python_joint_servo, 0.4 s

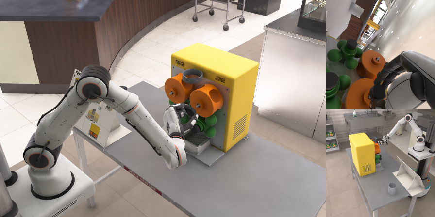R joints 46 32 113 64 112 98, 656 -212 295, 100 1 -1, 0 98 21, 33, tips 22 37 176, 34 92 179, 9 91 177, -15 61 79, -31 59 72. Torso joints 505. Base. Camera -298 -970 1135, 60 58 -56, 69 -72 -1
arm.servo_j([0.797, 0.567, 1.978, 1.114, 1.948, 1.703])
arm.gripper.move(0.033)
arm.move_thumb(0.022, 0.037, 0.176)
arm.move_index(0.034, 0.092, 0.179)
arm.move_middle(0.009, 0.091, 0.177)
arm.move_ring(-0.015, 0.061, 0.079)
arm.move_little(-0.031, 0.059, 0.072)
torso.move(0.505)
base.move(0.000, 0.000, 0.000)

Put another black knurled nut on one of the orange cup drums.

arm.servo_j([0.786, 0.574, 1.966, 1.139, 1.930, 1.715])
arm.gripper.move(0.018)
arm.move_thumb(0.023, 0.052, 0.173)
arm.move_index(0.032, 0.083, 0.176)
arm.move_middle(0.009, 0.085, 0.175)
arm.move_ring(-0.014, 0.061, 0.079)
